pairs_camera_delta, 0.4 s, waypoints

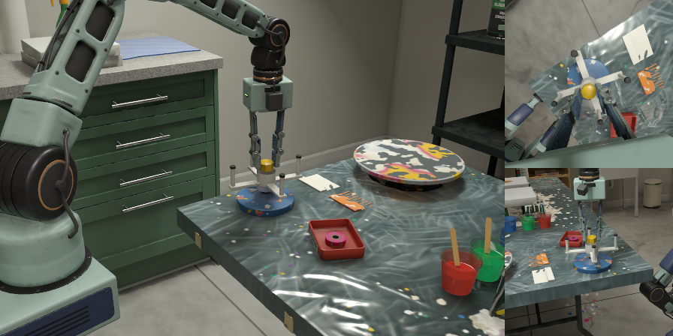R 32 -23 1232, -1 91 41, 95 -13 29, 32. Camera 592, 1 -91 -40

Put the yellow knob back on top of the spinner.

position x=+0 y=+2 z=+1 rotation rx=-0.3 ry=+31.0 rz=+13.7 grip=+13
